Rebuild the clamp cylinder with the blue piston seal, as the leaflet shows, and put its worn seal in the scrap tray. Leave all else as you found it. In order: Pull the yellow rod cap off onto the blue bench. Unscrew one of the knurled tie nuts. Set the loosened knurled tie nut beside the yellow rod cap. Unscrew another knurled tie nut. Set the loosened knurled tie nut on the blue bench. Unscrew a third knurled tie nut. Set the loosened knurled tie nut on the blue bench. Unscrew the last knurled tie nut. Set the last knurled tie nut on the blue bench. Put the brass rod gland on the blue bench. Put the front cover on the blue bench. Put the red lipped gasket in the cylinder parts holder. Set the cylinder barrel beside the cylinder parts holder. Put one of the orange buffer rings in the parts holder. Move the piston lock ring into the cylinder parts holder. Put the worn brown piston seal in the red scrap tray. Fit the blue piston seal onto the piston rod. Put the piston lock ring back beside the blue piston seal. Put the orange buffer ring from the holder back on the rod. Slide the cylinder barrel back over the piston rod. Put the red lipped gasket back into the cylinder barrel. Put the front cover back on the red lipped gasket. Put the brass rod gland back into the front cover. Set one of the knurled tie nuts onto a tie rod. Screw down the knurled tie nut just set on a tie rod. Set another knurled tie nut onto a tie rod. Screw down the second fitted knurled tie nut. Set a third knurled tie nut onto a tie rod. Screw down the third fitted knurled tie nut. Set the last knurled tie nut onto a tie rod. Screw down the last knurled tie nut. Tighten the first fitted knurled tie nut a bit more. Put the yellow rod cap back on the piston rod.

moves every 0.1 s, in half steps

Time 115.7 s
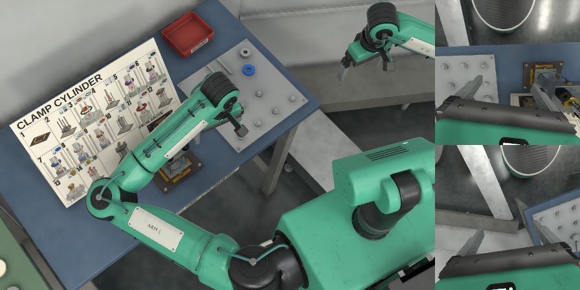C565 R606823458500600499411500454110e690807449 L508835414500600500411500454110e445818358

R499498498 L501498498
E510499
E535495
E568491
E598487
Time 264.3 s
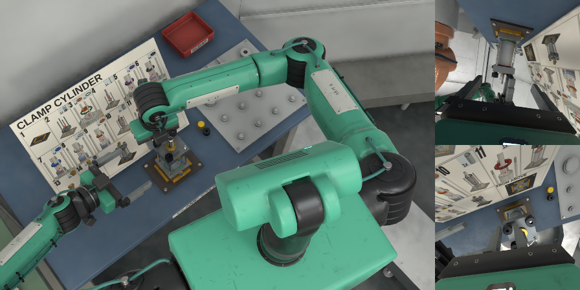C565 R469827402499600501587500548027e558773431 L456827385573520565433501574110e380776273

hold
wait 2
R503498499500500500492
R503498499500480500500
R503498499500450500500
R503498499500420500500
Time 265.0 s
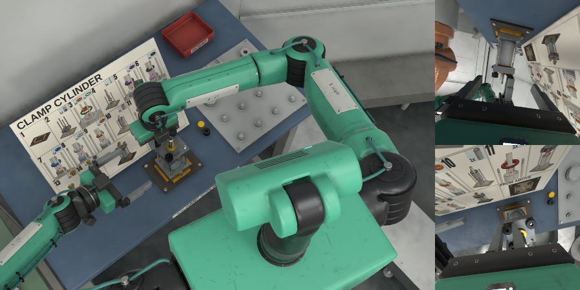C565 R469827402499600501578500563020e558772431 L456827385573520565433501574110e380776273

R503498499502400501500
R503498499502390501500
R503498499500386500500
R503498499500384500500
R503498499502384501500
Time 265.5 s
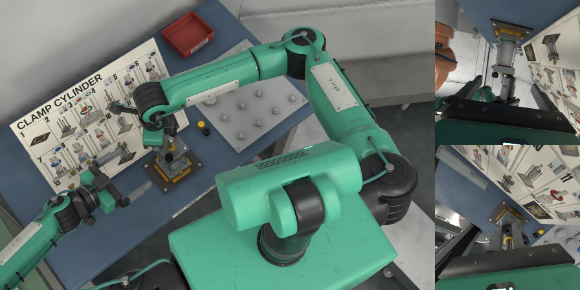C565 R469827401499600500491500600020e557766433 L456827385573520565433501574110e380776273

R503498499502388501500
R503498499502394501500
R503498499500422500500
R503498499500462500500
hold
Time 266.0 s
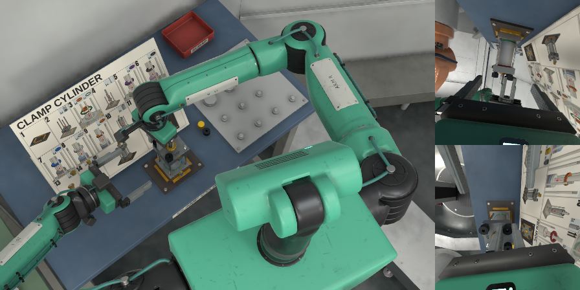C565 R469827401499600499425499566020e556762433 L456827385573520565433501574110e380776273

hold
R503498499500500500514
R503498499500500500507
hold
hold
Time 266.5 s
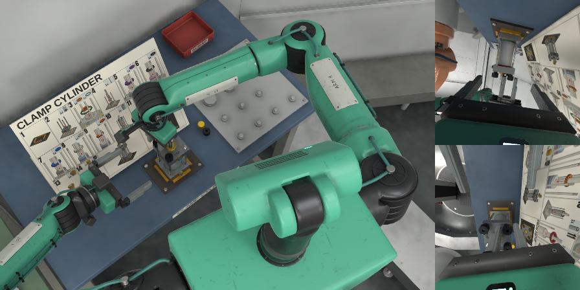C565 R469827401499600499424500565027e556762433 L456827385573520565433501574110e380776273

hold
R503498499499520502500
R503500499499550502500
R503500499500580500500
R503500499500600500500
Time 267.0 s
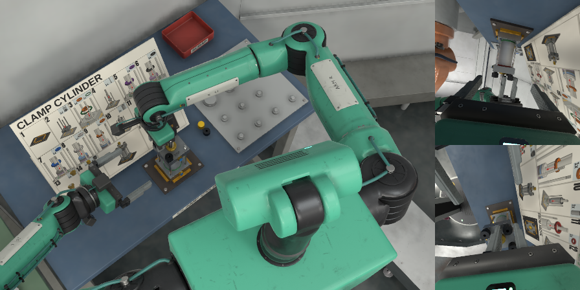C565 R469827401498600500449500586027e557764433 L456827385573520565433501574110e380776273

R503498499500610500500
R503498499500614500500
R503498499500614500500
R503498499500616500500
R503498499498612499500
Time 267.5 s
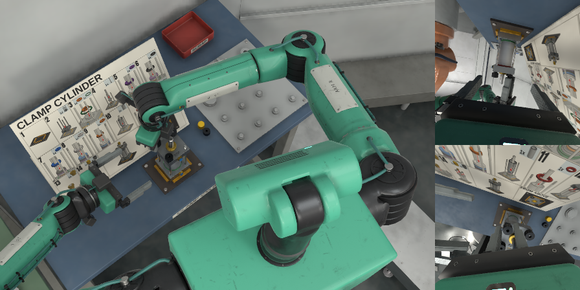C565 R469827401499600501548500588027e557770432 L456827385573520565433501574110e380776273

R503500499498608499500
R504500499500580500500
R504500499502538501500
hold
R503498499500500500487
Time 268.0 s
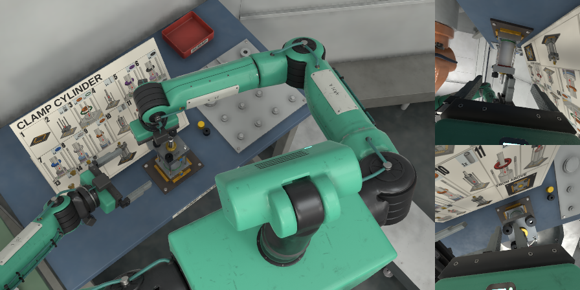C565 R469827401499600501588500548027e558774430 L456827385573520565433501574110e380776273

hold
hold
hold
R503498499499498502492
R501498498500480500500
R501498498500450500500
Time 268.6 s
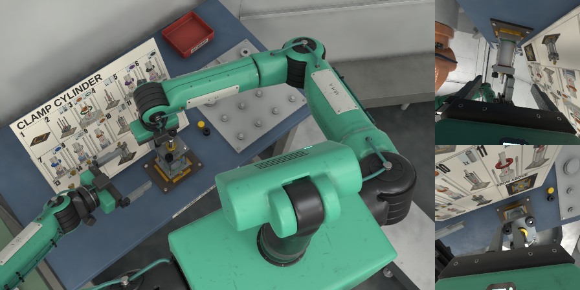C565 R469827401500600501585500553020e558773431 L456827385573520565433501574110e380776273

R501498498499422502500
R501498498499400502500
R501498498502388501500
R501498498502384501500
R501498498501384503500
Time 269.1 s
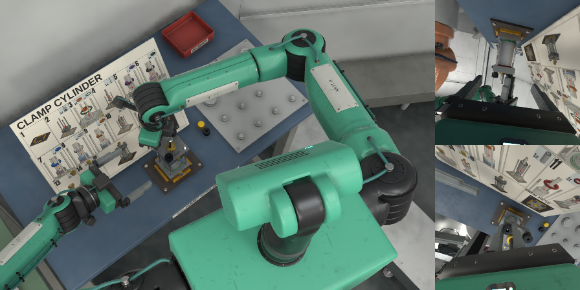C565 R469827401499600501512500599020e557767432 L456827385573520565433501574110e380776273

R503496499499386502500
R503496499500388500500
R503498499502392501515
R503498497502420501507
R503498497500464500500
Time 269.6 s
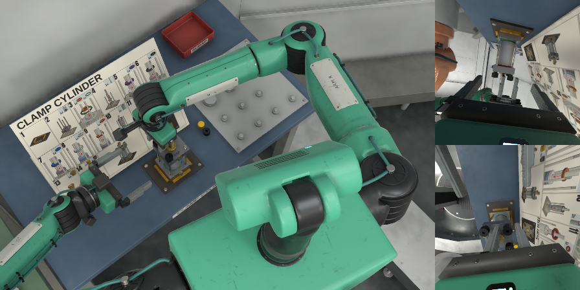C565 R469827401499600500427499568035e556762433 L456827385573520565433501574110e380776273

R503498499500510500500
R502498501500548500500
R504498501500580500500
R504498499499602502500
R503498499499612502500
